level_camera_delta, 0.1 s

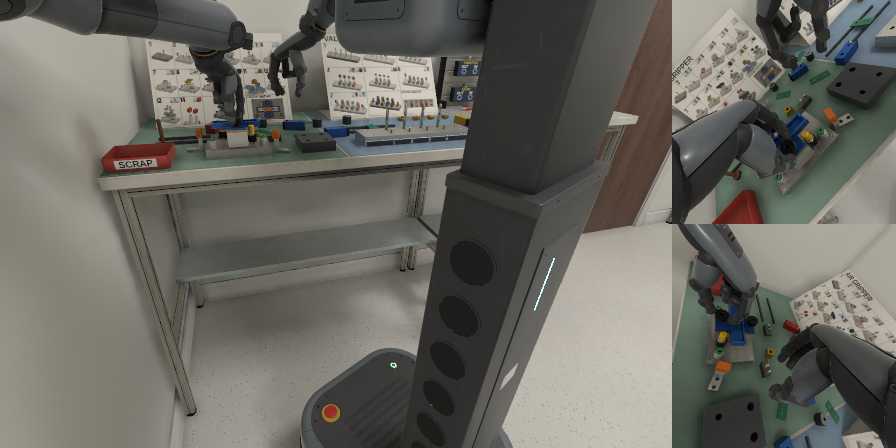R -118 116 914, 0 100 0, -92 0 39, 36, tips 17 20 124, 26 73 125, 6 73 125, -13 40 66. L -233 160 803, 1 100 -1, 3 -1 -100, 10, tips 17 -30 123, 26 -70 125, 6 -44 75, -13 -41 67. Base. Camera 1104, 0 48 88, 100 -1 0

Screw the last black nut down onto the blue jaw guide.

R500500501500500500501t500500500i500500500m500500500r500500500 L499501501500533500490t501487496i499516496m500500497r500500497 B500500500
